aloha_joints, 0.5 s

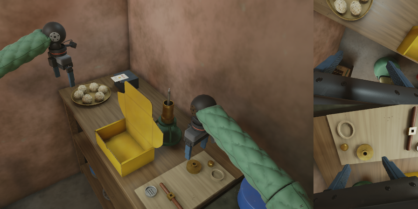R joints 88 28 -84 95 89 -95 -16, 801 -12 112, -1 0 -100, -99 12 1, 80. L joints 61 77 -38 106 90 -114 26, 641 601 247, 0 0 -100, 0 -100 0, 110. Torso joints 528. Base. Camera 208 -313 804, 61 52 -59, 66 -75 3
[1.061, 1.350, -0.655, 1.855, 1.577, -1.995, 0.456, 1.00, 1.536, 0.480, -1.468, 1.656, 1.548, -1.658, -0.275, 0.72, 0.528, 0.000, 0.000, 0.000]

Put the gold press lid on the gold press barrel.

[1.062, 1.349, -0.655, 1.856, 1.577, -1.996, 0.456, 1.00, 1.510, 0.488, -1.479, 1.666, 1.521, -1.639, -0.485, 0.72, 0.529, 0.000, 0.000, 0.000]
